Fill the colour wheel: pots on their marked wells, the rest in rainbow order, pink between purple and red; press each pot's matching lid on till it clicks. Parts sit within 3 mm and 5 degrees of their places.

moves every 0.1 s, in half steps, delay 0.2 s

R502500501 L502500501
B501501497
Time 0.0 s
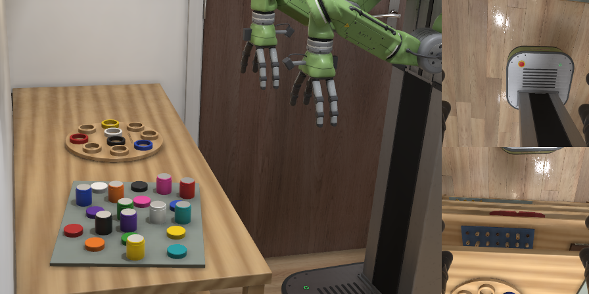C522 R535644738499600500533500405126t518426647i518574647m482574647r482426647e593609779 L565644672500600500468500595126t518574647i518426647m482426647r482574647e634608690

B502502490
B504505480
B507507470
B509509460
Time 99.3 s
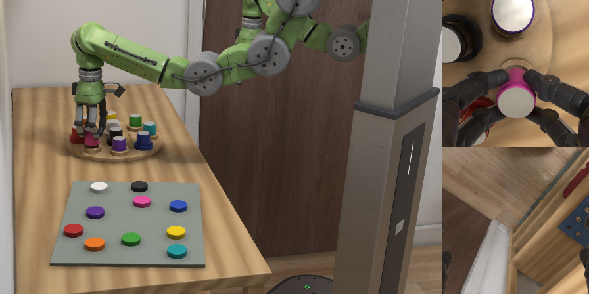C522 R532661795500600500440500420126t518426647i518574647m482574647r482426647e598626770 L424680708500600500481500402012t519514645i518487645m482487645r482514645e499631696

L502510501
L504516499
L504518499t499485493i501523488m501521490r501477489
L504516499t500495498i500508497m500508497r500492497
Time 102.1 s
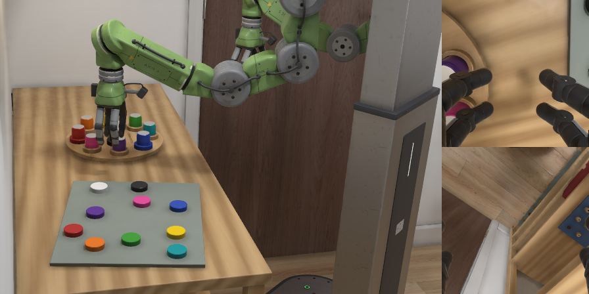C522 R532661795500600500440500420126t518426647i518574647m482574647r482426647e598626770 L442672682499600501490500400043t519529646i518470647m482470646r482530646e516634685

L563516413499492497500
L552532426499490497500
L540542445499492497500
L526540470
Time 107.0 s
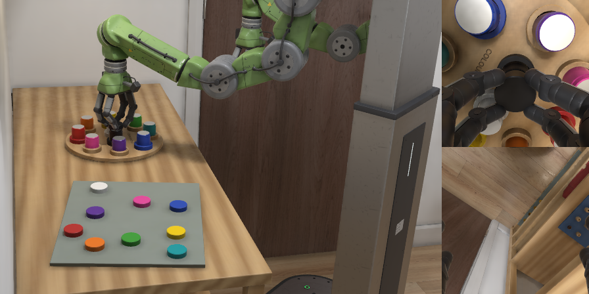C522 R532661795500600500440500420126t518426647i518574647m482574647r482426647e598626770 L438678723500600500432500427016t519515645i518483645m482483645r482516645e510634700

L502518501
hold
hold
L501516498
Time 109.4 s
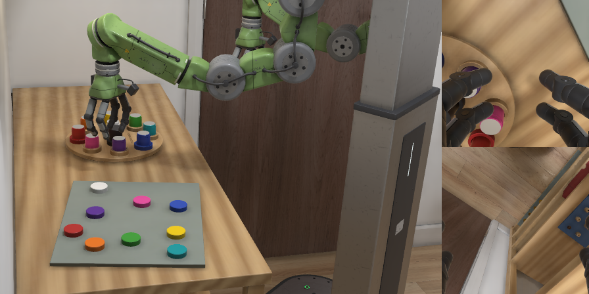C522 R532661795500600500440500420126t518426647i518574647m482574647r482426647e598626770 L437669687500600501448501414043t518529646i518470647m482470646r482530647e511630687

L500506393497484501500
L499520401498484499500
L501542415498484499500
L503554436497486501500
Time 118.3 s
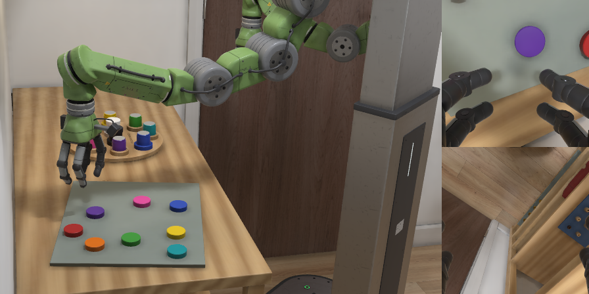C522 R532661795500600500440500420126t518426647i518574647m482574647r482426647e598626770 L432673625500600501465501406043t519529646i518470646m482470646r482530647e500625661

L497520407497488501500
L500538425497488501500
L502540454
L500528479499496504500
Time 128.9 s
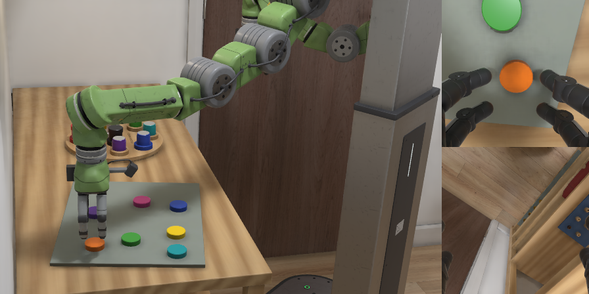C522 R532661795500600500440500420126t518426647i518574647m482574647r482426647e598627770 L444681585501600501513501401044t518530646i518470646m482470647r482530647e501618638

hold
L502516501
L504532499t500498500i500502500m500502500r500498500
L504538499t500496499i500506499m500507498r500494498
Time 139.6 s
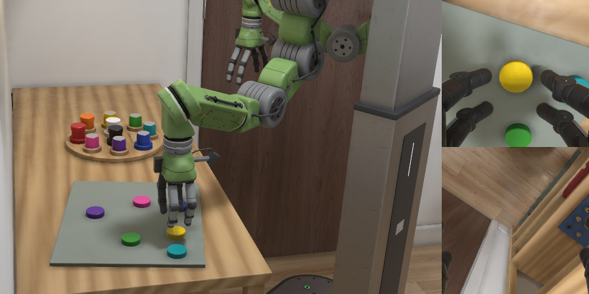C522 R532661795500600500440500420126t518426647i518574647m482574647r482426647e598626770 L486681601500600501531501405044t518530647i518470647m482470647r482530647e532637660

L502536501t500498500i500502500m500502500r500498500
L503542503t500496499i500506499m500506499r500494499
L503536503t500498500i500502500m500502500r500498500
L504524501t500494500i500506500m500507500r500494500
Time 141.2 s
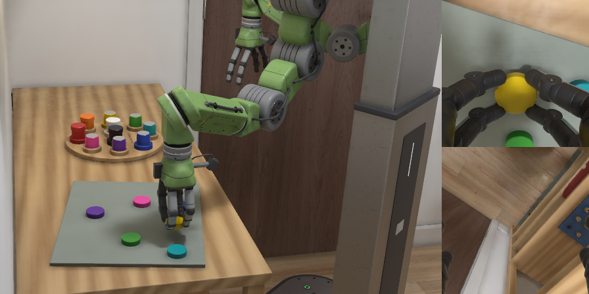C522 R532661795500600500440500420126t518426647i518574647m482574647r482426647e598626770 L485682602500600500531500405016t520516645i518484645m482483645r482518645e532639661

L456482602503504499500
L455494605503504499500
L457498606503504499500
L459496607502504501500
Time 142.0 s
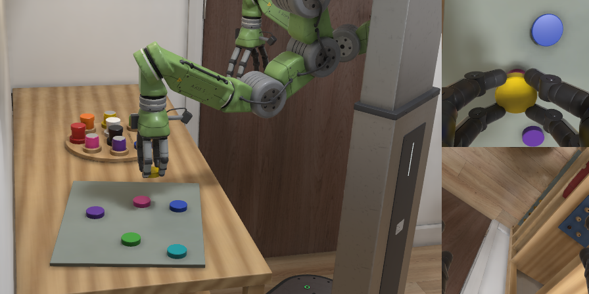C522 R532661795500600500440500420126t518426647i518574647m482574647r482426647e598626770 L469672640500600499527499404015t520515645i518484645m482483645r482518645e533637676

L463500606502504501500
L463500606
L462498608502504501500
L464498608502504501500
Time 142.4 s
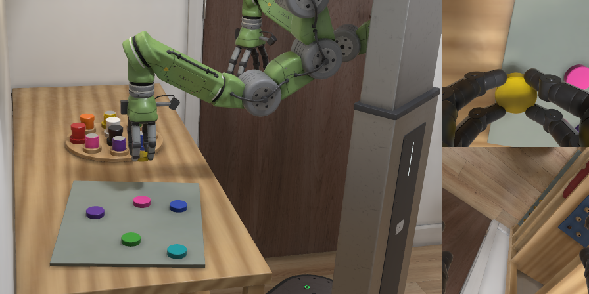C522 R532661795500600500440500420126t518426647i518574647m482574647r482426647e598626770 L460672663500600499524499403015t520515645i518484645m482483645r482518645e530637681

L466498611502504501500
L466500611501504503500
L466500609501504503500
L464500608502504501500
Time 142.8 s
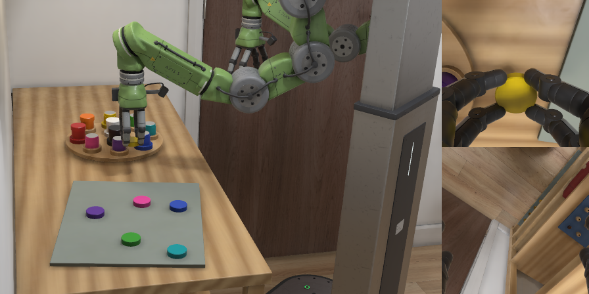C522 R532661795500600500440500420126t518426647i518574647m482574647r482426647e598626770 L452672685501600499522499402015t520515645i518484645m482483645r482518645e525637686

L462498608502504501500
L460498609
L462496610503504503500
L464496608
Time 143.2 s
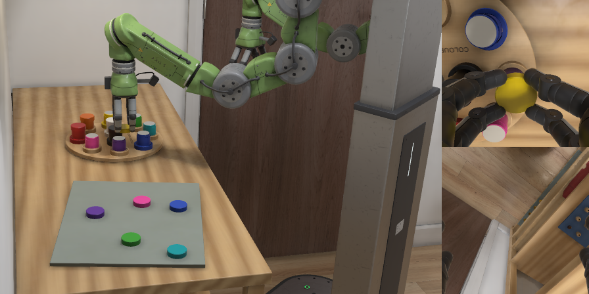C522 R532661795500600500440500420126t518426647i518574647m482574647r482426647e598626770 L445673708501600499519499402014t520515645i518484645m482483645r482518645e515637694

L467496607502504501500
L467494607502504501500
L467494605501504503500
L472496596501504503500
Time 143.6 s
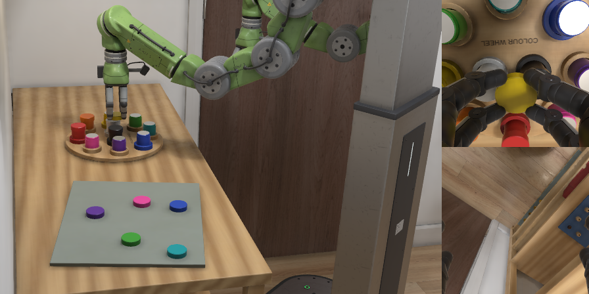C522 R532661795500600500440500420126t518426647i518574647m482574647r482426647e598626770 L437673731501600499517499401014t520514644i518484645m482483645r482518645e505635705

L480506571
L488516545503502503500
L496520520
L499518504
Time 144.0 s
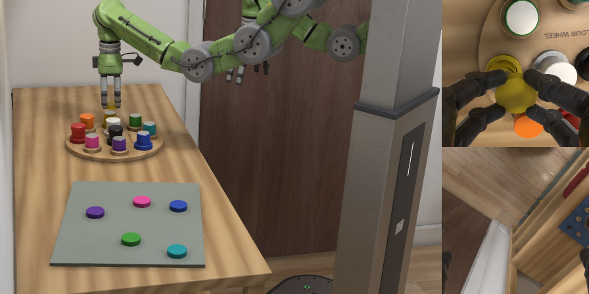C522 R532661795500600500440500420126t518426647i518574647m482574647r482426647e598626770 L431673750501600499514499401014t520514644i518484645m482483645r482518645e497629716

hold
hold
L501498498
hold
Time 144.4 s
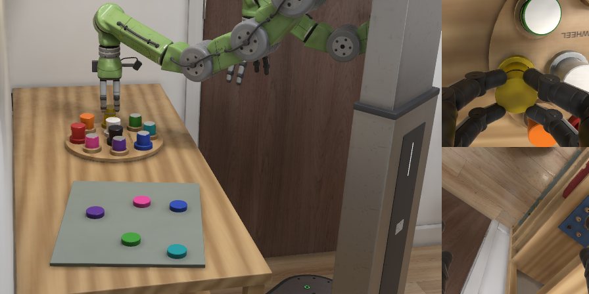C522 R532661795500600500440500420126t518426647i518574647m482574647r482426647e598626770 L430677753500600500514500401014t520514644i518485645m482483645r482518645e497629717

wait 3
L503498497
hold
L503498499
hold
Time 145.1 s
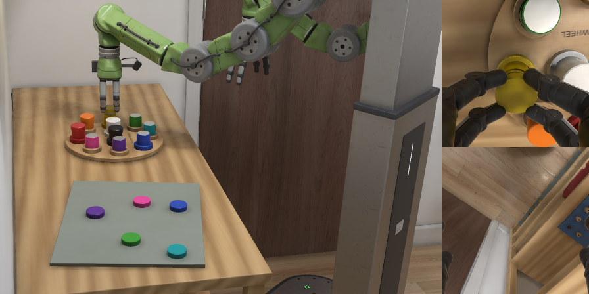C522 R532661795500600500440500420126t518426647i518574647m482574647r482426647e598626770 L430677753500600500514500401014t520514644i518485645m482483645r482518645e497630717

hold
L502498501499500496500
L500498500500500492500
L499498502501500490500
L500500500502500488500
L500500500502500488500
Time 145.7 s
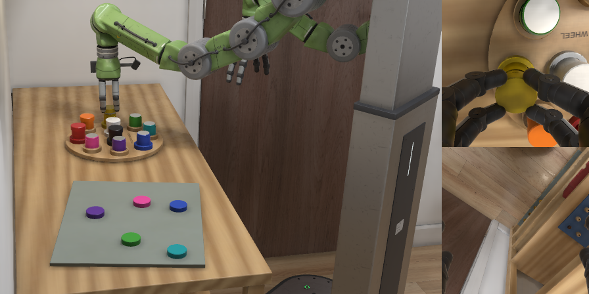C522 R532661795500600500440500420126t518426647i518574647m482574647r482426647e598626770 L429677753504600500514500401014t520514644i518485645m482483645r482518645e495628717

L500498500501500490500
L499498502501500490500
L500498500501500490500
L500498500501500490500
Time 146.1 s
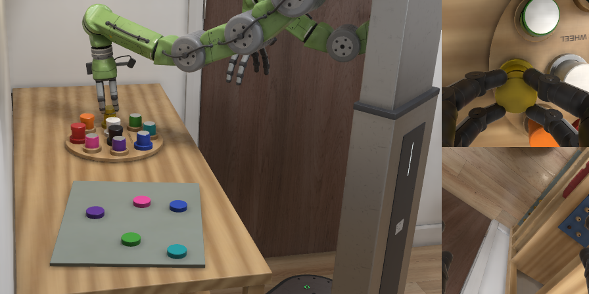C522 R532661795500600500440500420126t518426647i518574647m482574647r482426647e598626770 L429678753512599501514499401013t520514644i518485645m482483645r482518645e491623718

L502498501500500492500
L503496499499500496500
L503498499
hold
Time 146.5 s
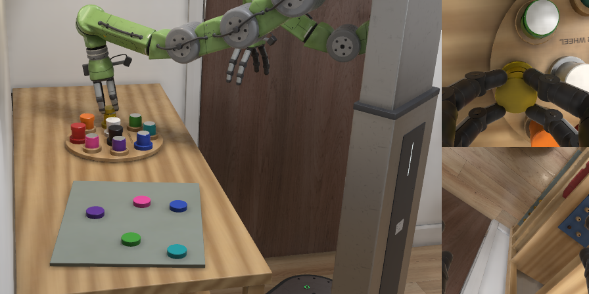C522 R532661795500600500440500420126t518426647i518574647m482574647r482426647e598626770 L429678754519598501514499401013t520514644i518485645m482483645r482518645e487618719

hold
L505498497
L503502497
L503510497
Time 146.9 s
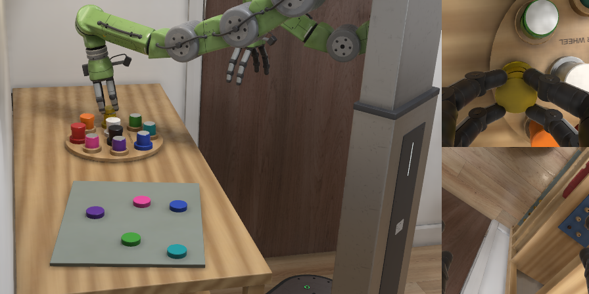C522 R532661795500600500440500420126t518426647i518574647m482574647r482426647e598626770 L429678754519598501514498401013t520514644i518485645m482483645r482518645e487617719

L503516499
L503522497
L505522497
L505524497
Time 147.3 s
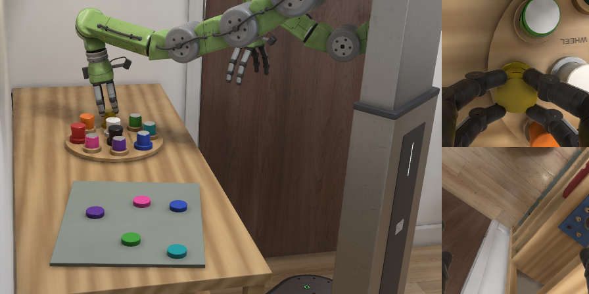C522 R532661795500600500440500420126t518426647i518574647m482574647r482426647e598626770 L429680753519598501514498401013t520514644i518485645m482484645r482518645e487618719

L503524497
hold
hold
hold
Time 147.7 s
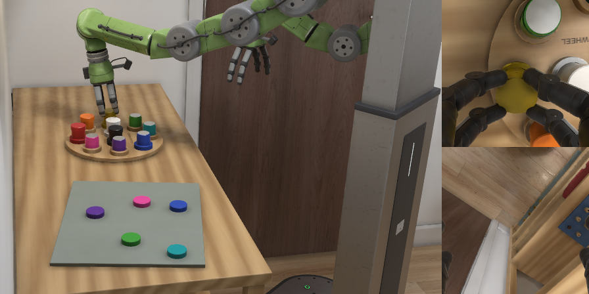C522 R532661795499600500440500420126t518426647i518574647m482574647r482426647e598626770 L429680753518598502514499401013t521514644i518485644m482484645r482519645e486617719

L504510495
L504496495
L505486497
L504478499
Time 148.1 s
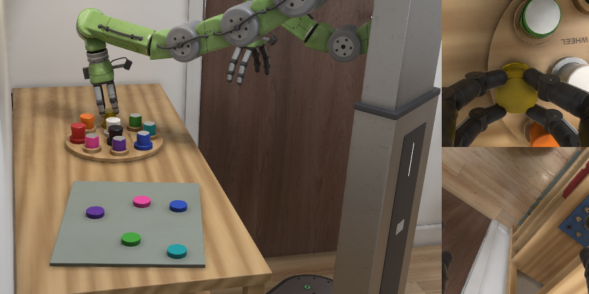C522 R532661795499600500440500420126t518426647i518574647m482574647r482426647e598627770 L429680753519598501514499401013t521514644i518485645m482484645r482518645e487617719

L506480500
hold
hold
hold
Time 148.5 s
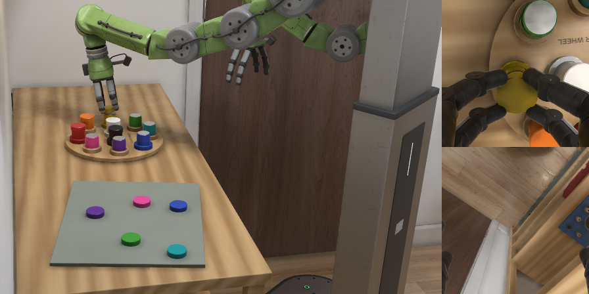C522 R532661795500600500440500420126t518426647i518574647m482574647r482426647e598626770 L429677753519598501514499401013t521514644i518485645m482484645r482518645e487618719

L503500499500500506500
L505500497500500515500
L507500498498500520500
L509496499498500520500
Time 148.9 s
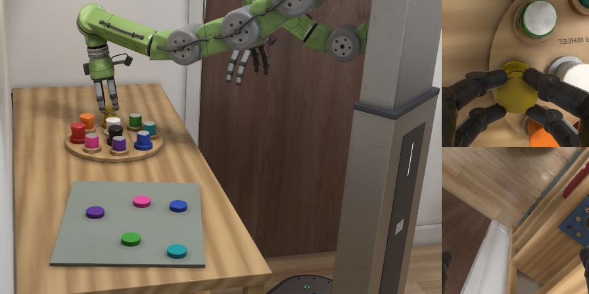C522 R531661795500600500440500420126t518426647i518574647m482574647r482426647e598626770 L429677753516599501514499401013t521514644i518485645m482484645r482518645e488619718

L508498500498500518500
L504500499500500515500
L503500499500500508500
hold
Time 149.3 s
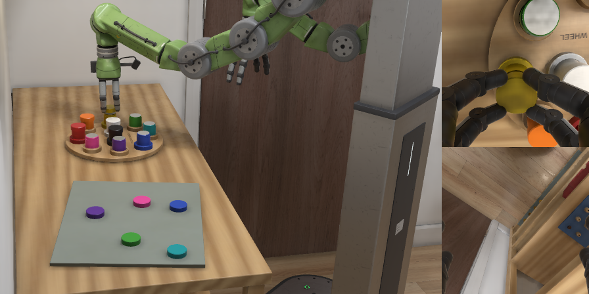C522 R532661795500600500440500420126t518426647i518574647m482574647r482426647e598626770 L430677753502600500514500401013t521514644i518485644m482484645r482518645e495628717

hold
hold
L502502501
L504506501
L504512501
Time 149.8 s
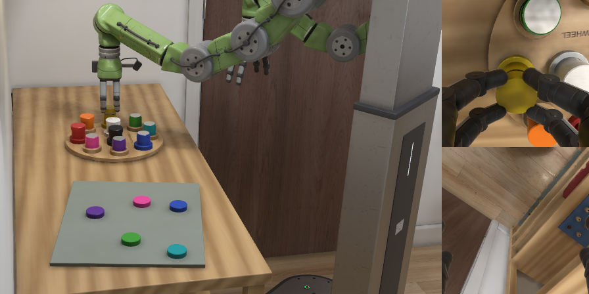C522 R532661795500600500440500420126t518426647i518574647m482574647r482426647e598626770 L430677753500600500514500401013t521514644i518485644m482484645r482518645e497629717

L502518501
L503522499
L503520497
L503518497
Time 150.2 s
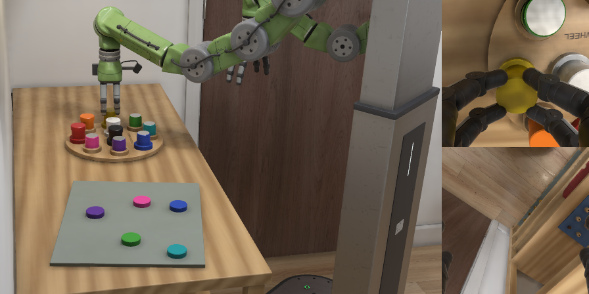C522 R532661795500600500440500420126t518426647i518574647m482574647r482426647e598626770 L430680753500600500514500401013t521514644i518485644m482484645r482518645e497630717

hold
hold
L503510497t499485493i500526487m500528486r500470485
L503502497t499492496i500517492m500519492r500478491
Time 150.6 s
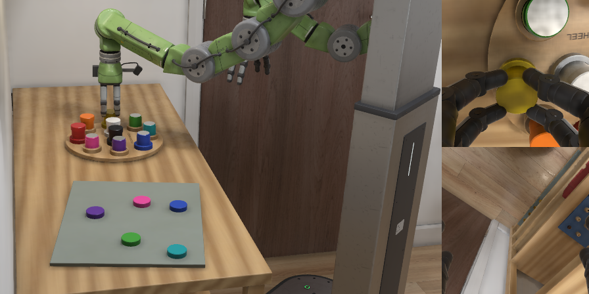C522 R532661795499600500440500420126t518426647i518574647m482574647r482426647e598626770 L430681754499600501514501401012t521514644i518485644m482484645r482519645e497630717

L503500497t499505500i500500499m500501499r500496498
Lt498515503i500487502m500488502r500510501
L505500497t498516503i500484502m500485502r500512501
L505496497t498515503i500483503m500485502r500512502
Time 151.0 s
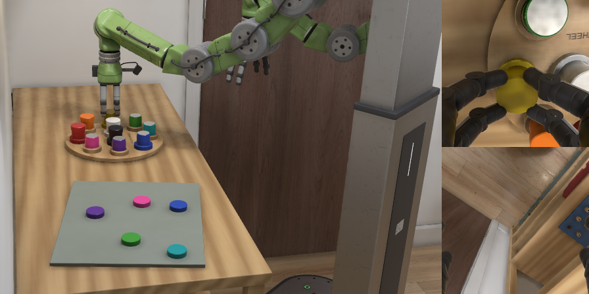C522 R532662795500600500440500420126t518426647i518574647m482574647r482426647e598626770 L430680753500600500514500401014t521515644i518485644m482484645r482519645e497630717

L503478499t499505501i500492501m500493501r500506501
L501460496t499500500i500499500m500499500r500501500
L503456482500498500500
L508464461500496500500
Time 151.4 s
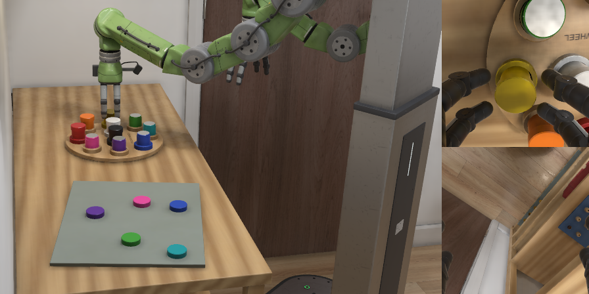C522 R532661795500600500440500420126t518426647i518574647m482574647r482426647e598626770 L430679753500600500514500401048t519532647i518468647m482469647r482531647e497630717

L516478429500496500500
L521490404500496500500
L525498393500496500500
L524500390499494497500
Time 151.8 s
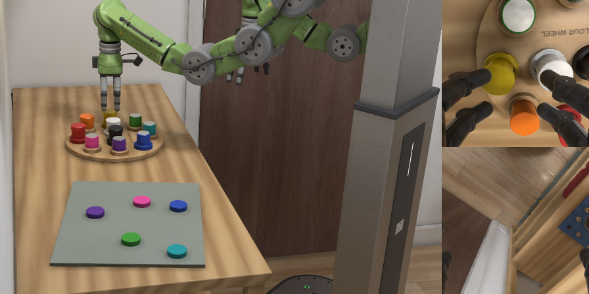C522 R532661795500600500440500420126t518426647i518574647m482574647r482426647e598626770 L431672745499600501516501401045t518530647i518470646m482470647r482530647e499631713

L524502390499494497500
L524502388
L526502389498496499500
L524500388498494499500
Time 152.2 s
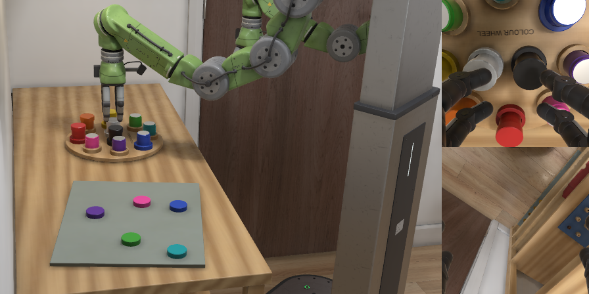C522 R532661795500600500440500420126t518426647i518574647m482574647r482426647e598626770 L436672723499600501519501402044t518530647i518470646m482470647r482530647e506637701

L522500388499494497500
L520500387499496497500
L522500389498496499500
L523500392498494499500
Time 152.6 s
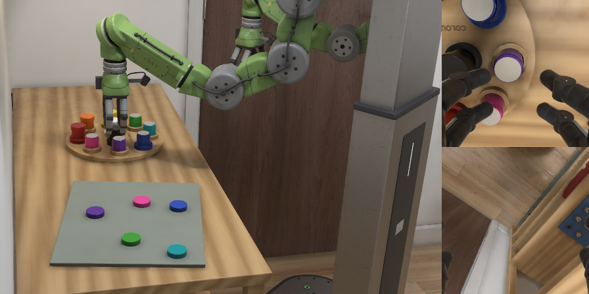C522 R532661795500600500440500420126t518426647i518574647m482574647r482426647e598626770 L440672703499600501522502403044t518530647i518470646m482470647r482530647e513638691

L524500394496494499500
L525498393498494499500
L525498393498496499500
L526498391498496499500
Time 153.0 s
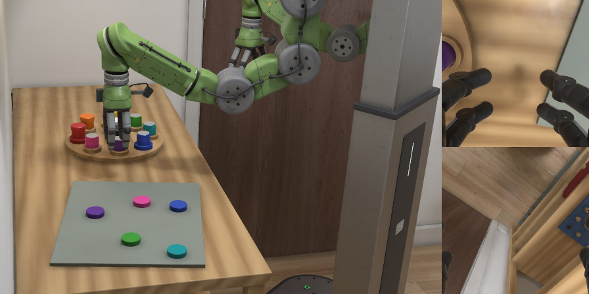C522 R532661795500600500440500420126t518426647i518574647m482574647r482426647e598626770 L444672680500600501526501403044t518530647i518470646m482470647r482530647e517638683

L525500393498496499500
L526500391498494499500
L526500391498494499500
L527502391
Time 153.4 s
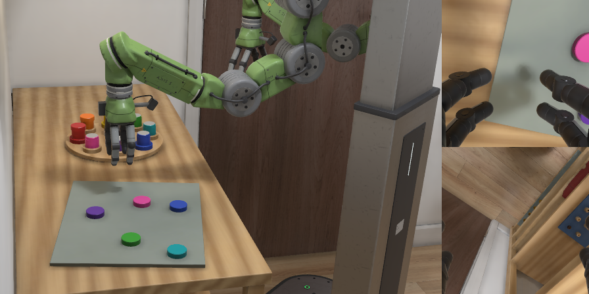C522 R532661795500600500440500420126t518426647i518574647m482574647r482426647e598626770 L449672654500600501529501404044t518530647i518470646m482470647r482530647e519637676

L527500391497496501500
L526498391497494501500
L525496393498494499500
L524496394498494499500
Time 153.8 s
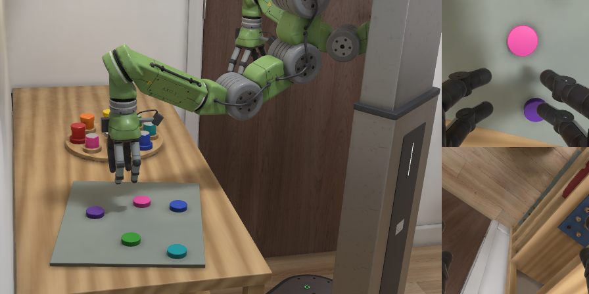C522 R532661795500600500440500420126t518426647i518574647m482574647r482426647e598626770 L454673631500600501532501405044t518530647i518470646m482470647r482530647e518636667

L525496393
L524502394497496501500
L522520410497494501500
L517538430
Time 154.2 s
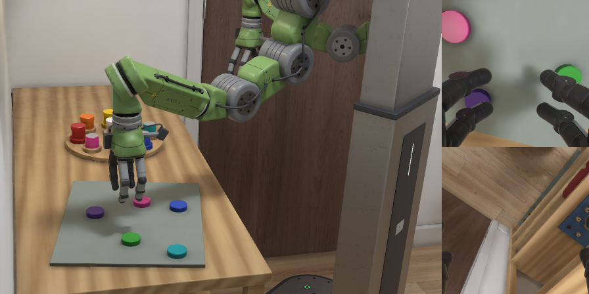C522 R532661795500600500440500420126t518426647i518574647m482574647r482426647e598626770 L459673608500600501536501407044t518530647i518470646m482470647r482530647e516633655

L512540460
L506528481497498501500
L503514497
L502502501
